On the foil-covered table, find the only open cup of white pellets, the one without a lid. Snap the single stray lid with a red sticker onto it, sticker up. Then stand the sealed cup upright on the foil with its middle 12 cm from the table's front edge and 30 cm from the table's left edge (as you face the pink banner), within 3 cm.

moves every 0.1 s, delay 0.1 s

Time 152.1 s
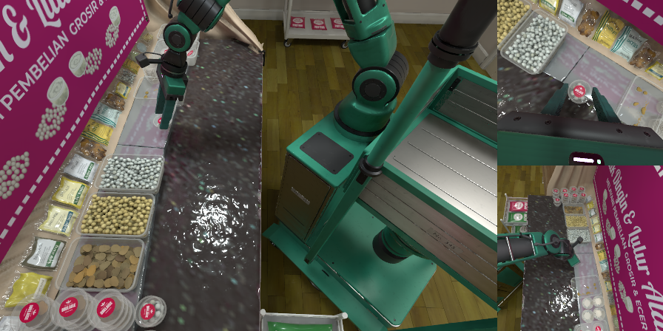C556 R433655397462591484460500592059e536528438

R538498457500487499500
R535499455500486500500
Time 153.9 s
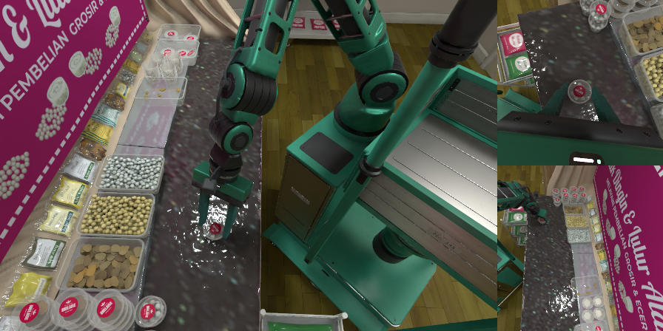C556 R478664312482591464411501546059e524532406

R501510495
R501504499
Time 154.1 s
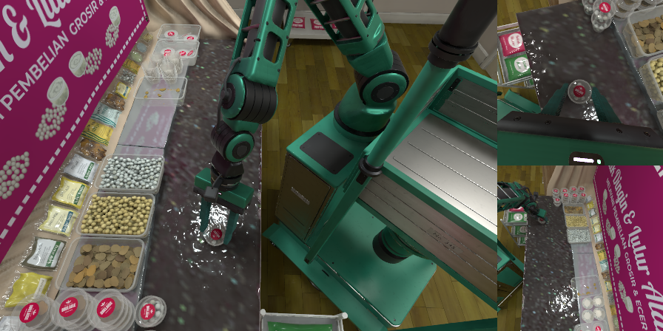C556 R478667310482591464411500546059e522535403

R501501500
hold
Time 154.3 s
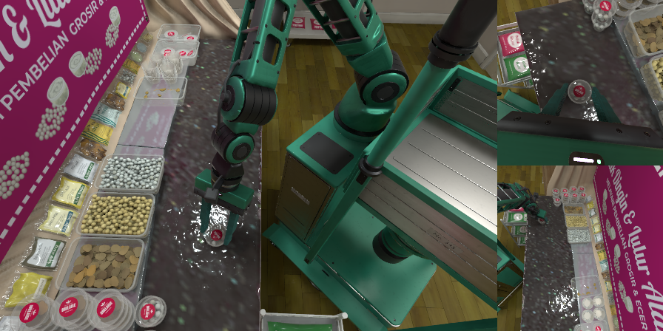C556 R479668310481591464411500546059e521535403

hold
hold
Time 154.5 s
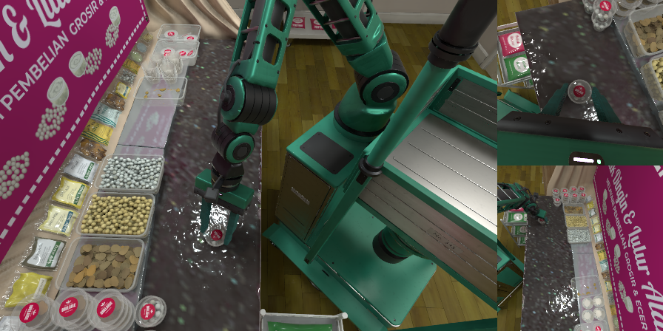C556 R479668310482591463411501546059e521535403

hold
R500500499501500500523
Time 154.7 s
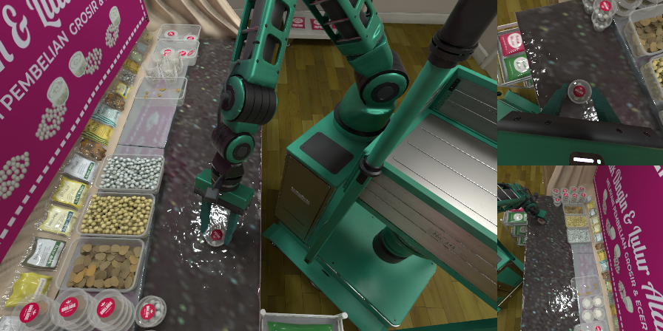C556 R479668310482591463411501546059e521535403

hold
R501500499
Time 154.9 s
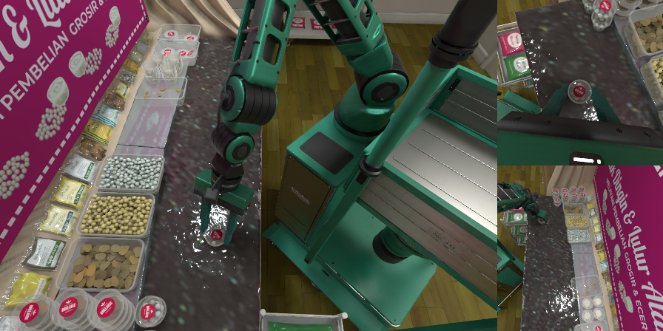C556 R478668310482591464411500546059e521535403

hold
R501499499
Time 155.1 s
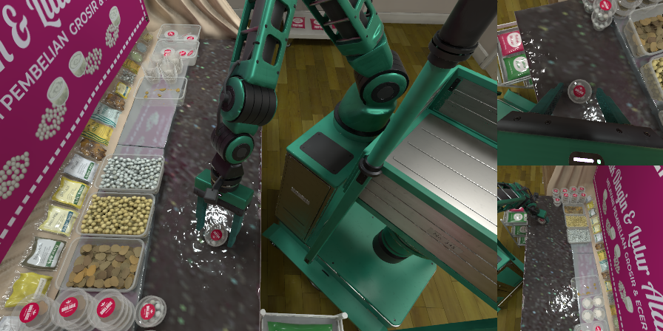C556 R479668310482592464411500546082e521535403

R501493500
R502485502
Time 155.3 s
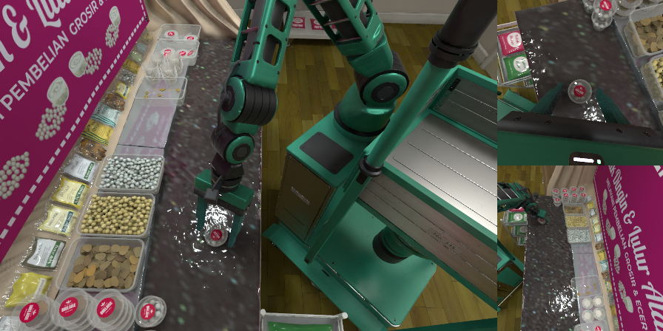C556 R479668310482592464411500546082e521535403

R503474504
R504464507
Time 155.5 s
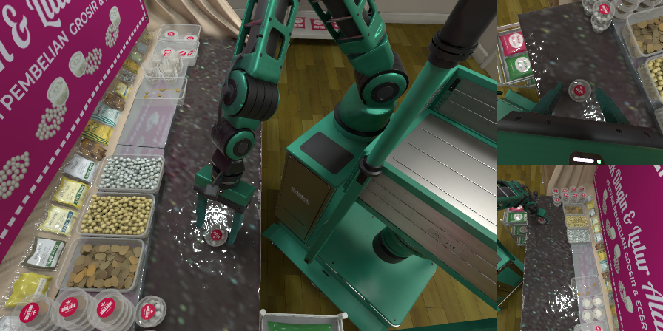C556 R479664311482592464411500546082e523533404

R506460508
R505464508
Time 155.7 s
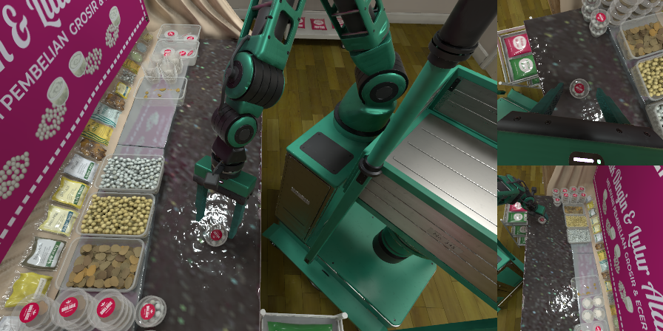C556 R480658312481591464411500546082e529529406

R504471506
R503482504500500500500
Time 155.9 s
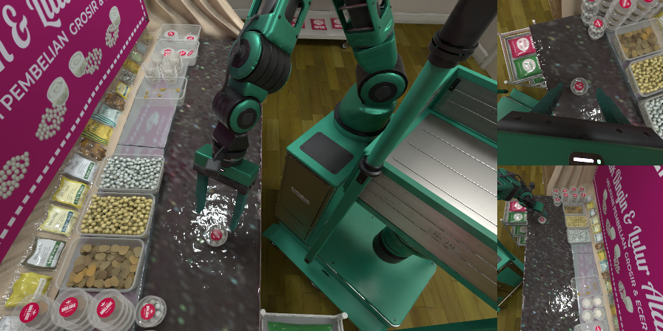C556 R481648314481591464411500546082e536524408

R502490501
hold
